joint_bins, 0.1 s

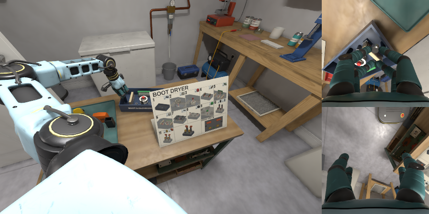R joints -11 131 25 120 -50 78 129, 382 -260 313, 0 0 -100, 0 100 0, 112, tips 19 -66 131, 19 66 131, -19 66 131, -19 -66 131. L joints 65 104 -81 93 -83 64 82, 359 595 119, 17 1 -98, -5 100 0, 14, tips 18 15 131, 19 -16 131, -19 -8 129, -19 10 129. Torso joints 708. Base. Head 42 48. Camera 110 54 606, 50 45 -74, 67 -74 0

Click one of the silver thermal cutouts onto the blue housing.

128 128 128 128 128 128 128 255 128 128 128 128 128 128 128 128 128 128 128 128 127 122 131 129 124 130 135 1 128 128 128 128 128 128 128 128 128 128 128 128 128 128 128 128 128 128
